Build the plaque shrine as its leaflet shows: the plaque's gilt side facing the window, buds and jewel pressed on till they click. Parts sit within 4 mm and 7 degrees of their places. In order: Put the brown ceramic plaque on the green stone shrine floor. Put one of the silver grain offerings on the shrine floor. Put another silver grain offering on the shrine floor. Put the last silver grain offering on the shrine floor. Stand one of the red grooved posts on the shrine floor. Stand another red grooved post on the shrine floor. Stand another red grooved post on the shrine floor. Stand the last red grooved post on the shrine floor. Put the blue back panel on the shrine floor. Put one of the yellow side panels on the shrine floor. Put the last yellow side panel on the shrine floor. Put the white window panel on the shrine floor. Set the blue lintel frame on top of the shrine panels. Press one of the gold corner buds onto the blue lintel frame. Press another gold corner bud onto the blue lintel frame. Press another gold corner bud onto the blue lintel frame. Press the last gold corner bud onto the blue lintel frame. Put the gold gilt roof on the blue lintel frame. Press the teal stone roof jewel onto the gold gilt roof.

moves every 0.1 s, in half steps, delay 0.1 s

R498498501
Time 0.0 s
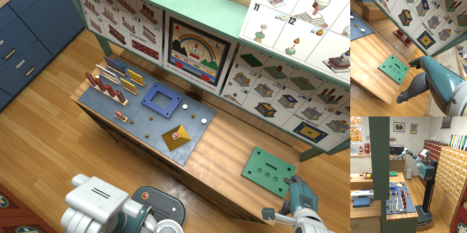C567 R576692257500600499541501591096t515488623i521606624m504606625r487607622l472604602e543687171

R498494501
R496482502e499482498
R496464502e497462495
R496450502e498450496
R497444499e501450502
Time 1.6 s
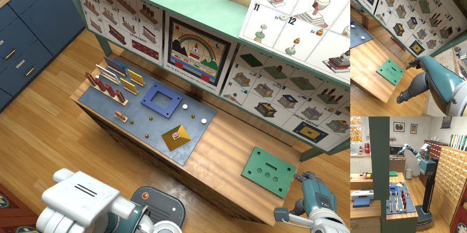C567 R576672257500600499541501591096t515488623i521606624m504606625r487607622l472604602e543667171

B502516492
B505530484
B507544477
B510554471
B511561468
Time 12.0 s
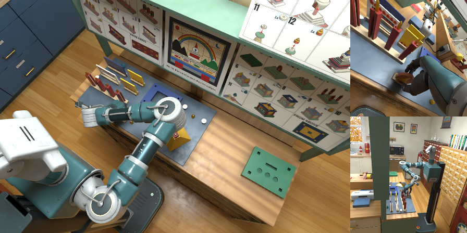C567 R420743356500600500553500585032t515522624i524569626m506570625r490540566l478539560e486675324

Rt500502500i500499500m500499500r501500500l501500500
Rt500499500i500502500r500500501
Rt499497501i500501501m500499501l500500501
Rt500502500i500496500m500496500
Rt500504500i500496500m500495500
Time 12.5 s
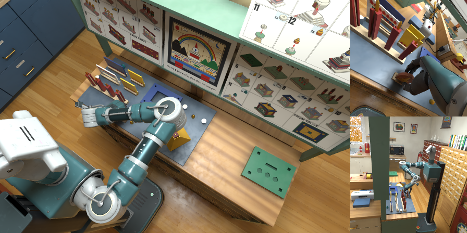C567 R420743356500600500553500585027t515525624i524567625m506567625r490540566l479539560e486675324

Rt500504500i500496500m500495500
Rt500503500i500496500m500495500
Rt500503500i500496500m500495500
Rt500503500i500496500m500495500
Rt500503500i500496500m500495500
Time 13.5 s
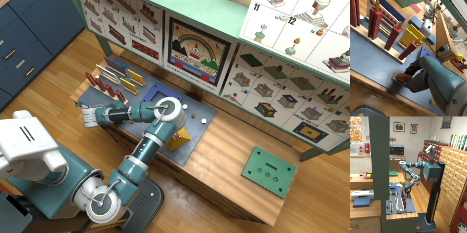C567 R420743356500600500553500585008t515532624i524555626m506555626r490540566l479539560e486675324

Rt500509498i499499499m499495498r500500498l500500498
Rt501514496i499497498m500494498r500500497l501500497
Ri499496498
Ri499494498m500493498r500500497l501501497
Rm499493497r500500497
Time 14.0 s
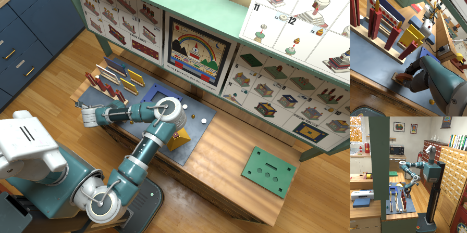C567 R420743356500600500553500585006t516534624i524555625m507555625r490540564l479539557e486675324

Rl500500498
Ri499495498r500500497l500500498
hold
Rr500501497l500501498
R497498500
R497486500r500501498l500501498
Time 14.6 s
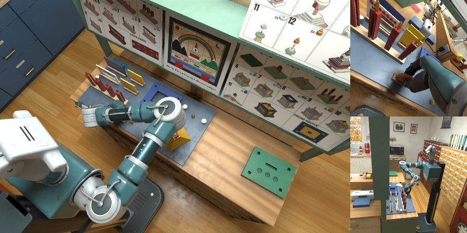C567 R420743356500600500553500585006t515534624i524554625m506554625r490540559l478540553e486675324

R499474499
R507466496
R517464494r500501499l500501499e521472484
R535466492e539470470
R553472490e555474456
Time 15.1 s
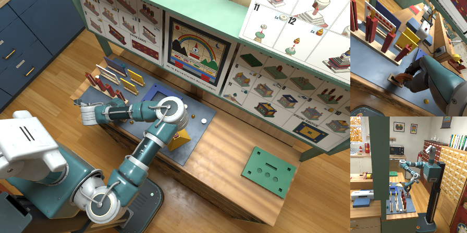C567 R422736356500600500553500585006t516534624i524555625m506554625r490541557l478541552e488671323

R576478483r499501499e570482437
R594484481e581482417
R614488478e591484391
R628488475e590488368
R633492472e581492354
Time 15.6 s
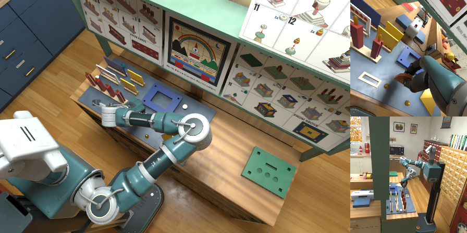C567 R446731351500600500553500585006t516534624i524555625m506554625r490542556l478542551e506666305

R633494472e569500348
R633496471e551504345
R635496470e536506345
R632496467e519512354
R630494463501500499500e508512357
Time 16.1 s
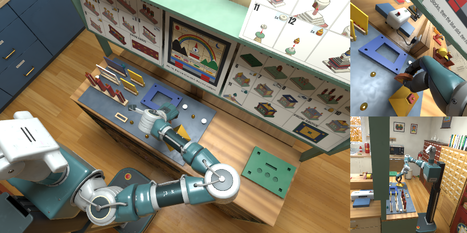C567 R482730344499600500553501585006t516534624i524555625m506554625r489542556l478542551e523665266

R630496457503500497500
R630496452507500496500
R627496446510500495500
R625496442514500494500
R624496438517500494500
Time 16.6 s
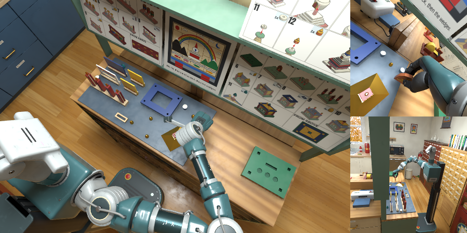C567 R516730332501600505553495585006t516534624i524555625m506554625r489542556l478542551e522671232

R619496434518500492500
R616494428520500491500
R615496424520500491500
R613496420520500491500
R612496418518500492500m500493496r500501500
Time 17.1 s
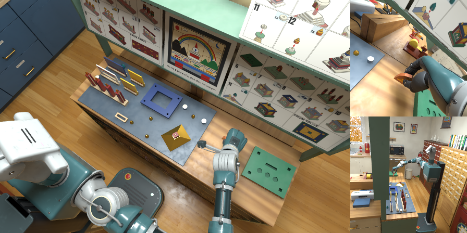C567 R548729315507597521552478583006t516534624i524555625m506554625r489542556l478542551e511677207

R610498417518500492500e472514466
R608498420518500492500e481514479
R597502426515500492500e491516495
R583504438511500494500
R565510451507500496500
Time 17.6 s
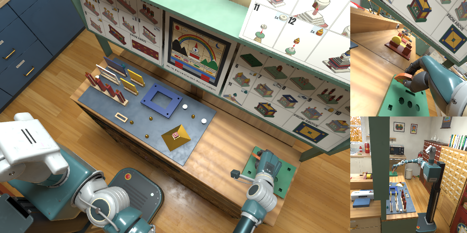C567 R576730296512593536550463578005t516534624i524555625m507554625r490543556l478542551e505680199

R551512460506500497500
R534512472
R522512479
R512514487
R508516491
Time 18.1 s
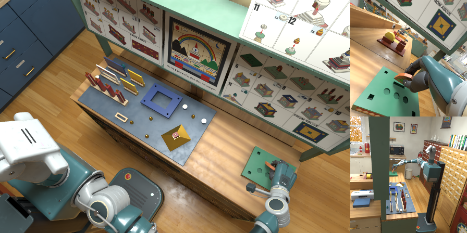C567 R588733288513591539550460577005t516534624i524555625m507554625r490543556l478542551e507680202

R501514496
R497510500
R494504500
hold
hold
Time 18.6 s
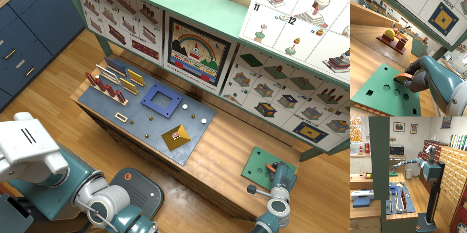C567 R589737287513591539550460577005t516534624i524555625m507554625r490543556l478542551e508680203

R496496499
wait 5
R493494499
R492494500
hold
R494496500
hold
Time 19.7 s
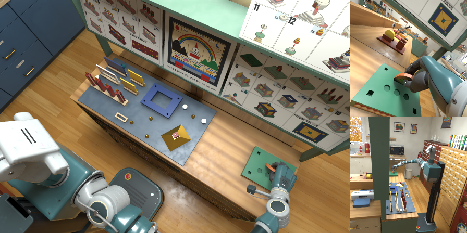C567 R589737287513591539550460577005t516534624i524555625m507554625r490543556l478542551e508680203

R497496500500498500500
R502496504499494499500
R509494511499488499500
R507494510499490499500
hold
R496498499
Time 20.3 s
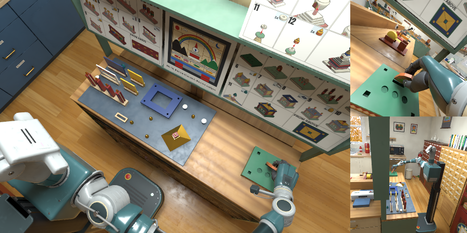C567 R591737289511591539544460580005t516534624i524555625m507554625r490543556l478542551e511678207

hold
R494498500
hold
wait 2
R496498499
R496502499
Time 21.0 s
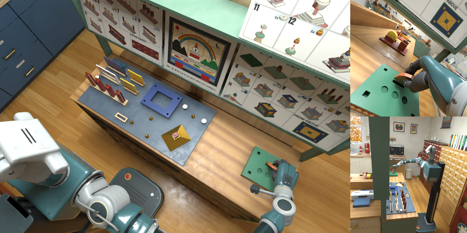C567 R591737289511591539544460580005t516534624i524555625m507554625r490543556l478542551e511678207

R496506499
R496508499
R497506497
R497500494
R498500490499500501500
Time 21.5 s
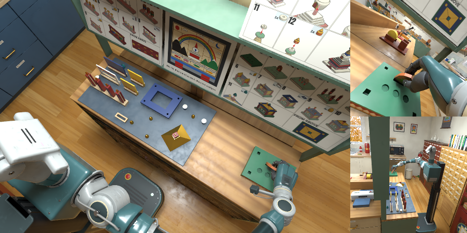C567 R591739289511591539544460580005t516534624i524555625m507553625r490543556l478542551e512677208

R498500493496500502500
R499500501492500503500
R497502509486500506500
R500502511482500508500
R502504513479500508500
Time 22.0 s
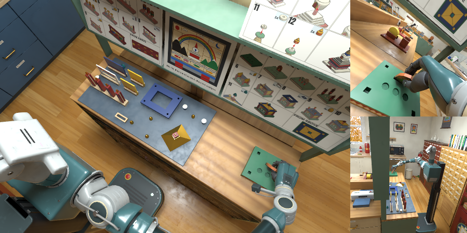C567 R591740288508594532546468583005t516533624i524554625m507553624r490543556l478542551e513677210

R497498497501500499500
hold
hold
Rt499511497
hold
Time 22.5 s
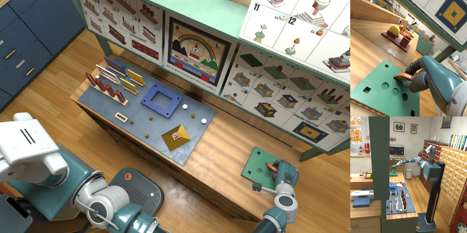C567 R591739288508595531545469583005t517533624i524555625m507553624r490543556l478542551e513676210

hold
R496496499
R496492499503500500500
R494486500508500497500
R492482500517502494500
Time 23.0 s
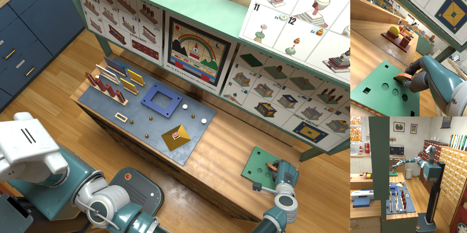C567 R591739289508594533545468583006t516533624i524555625m507553624r490543556l478542551e513676210

hold
R493492499506500497500
hold
hold
R494498500
